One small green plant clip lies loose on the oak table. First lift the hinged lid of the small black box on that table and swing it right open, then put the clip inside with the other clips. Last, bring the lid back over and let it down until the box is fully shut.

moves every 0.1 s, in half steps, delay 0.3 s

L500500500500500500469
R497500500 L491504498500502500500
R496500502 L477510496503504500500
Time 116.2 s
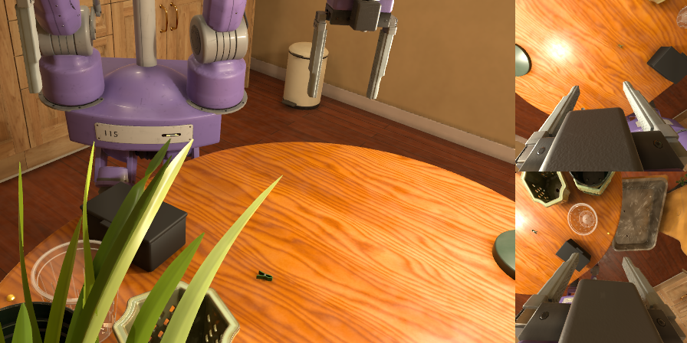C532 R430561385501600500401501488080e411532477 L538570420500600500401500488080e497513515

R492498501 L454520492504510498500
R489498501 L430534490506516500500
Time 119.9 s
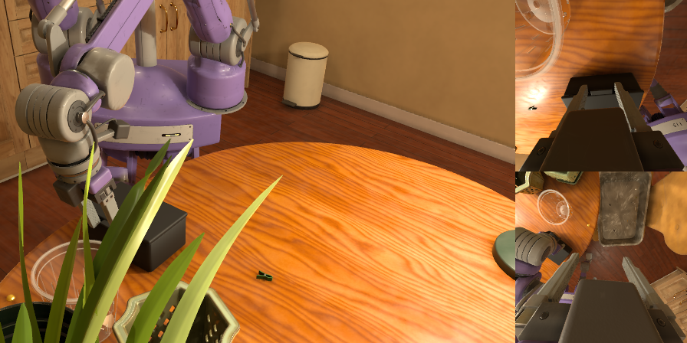C532 R402561389501600500401501488080e401522488 L451633410515596523415500553049e472534486

L500500500500500500497
L500500500500500500497
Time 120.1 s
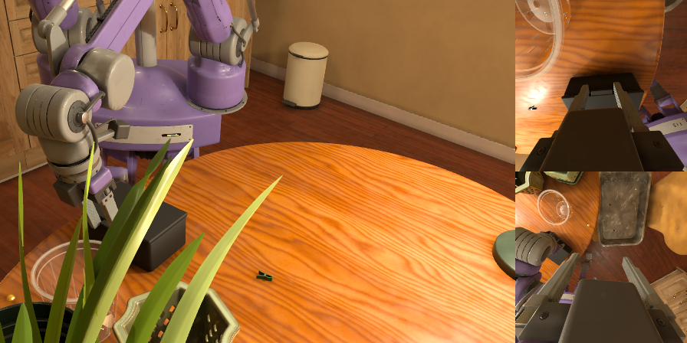C532 R402561389501600500401501488080e401522488 L451633410515596523415500553045e472534486

hold
hold
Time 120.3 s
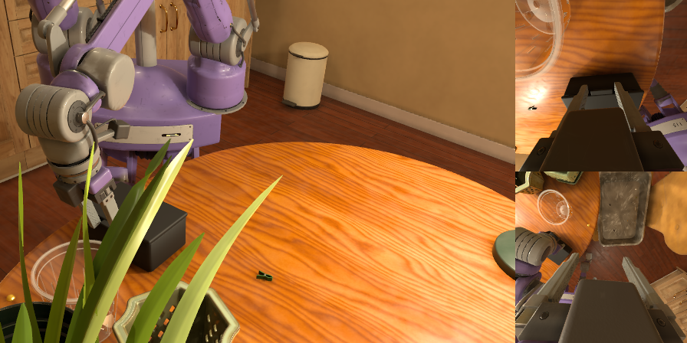C532 R402561389501600500401501488080e401522488 L451633410515596523415500553044e472534486

L500500500500500500497
hold
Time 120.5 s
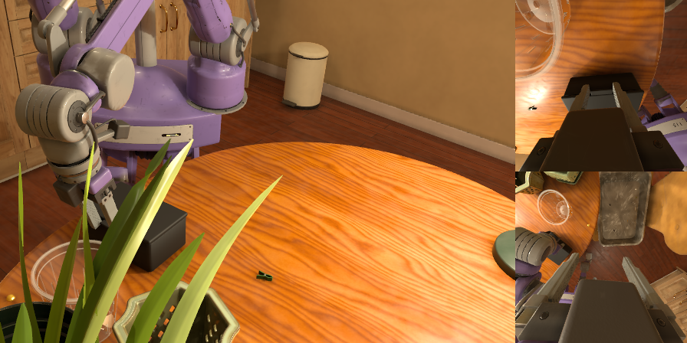C532 R402561389501600500401501488080e401522488 L451633410515596523415500553042e472534486

hold
hold
